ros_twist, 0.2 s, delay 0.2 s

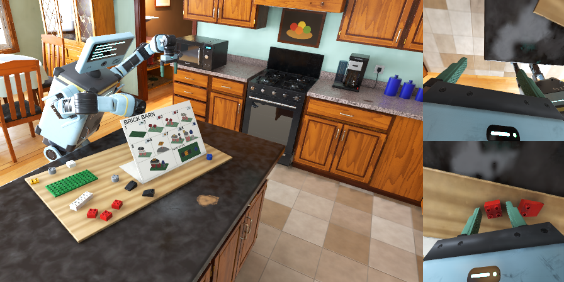R 437 -173 31, 0 0 -100, 15 99 0, 54. L 471 302 293, 0 0 -100, -47 -88 0, 110. Base. Camera 1017 -1569 831, -11 88 -47, 98 16 7

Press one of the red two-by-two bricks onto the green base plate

right_twist: {linear: {x: 0.002, y: -0.004, z: 0.000}, angular: {x: -0.02, y: -0.01, z: 0.00}}
right_gripper: {position: 0.014}
left_twist: {linear: {x: 0.000, y: 0.000, z: 0.000}, angular: {x: 0.00, y: 0.00, z: 0.00}}
left_gripper: {position: 0.110}
cmd_vel: {linear: {x: 0.000, y: 0.000}, angular: {z: 0.00}}
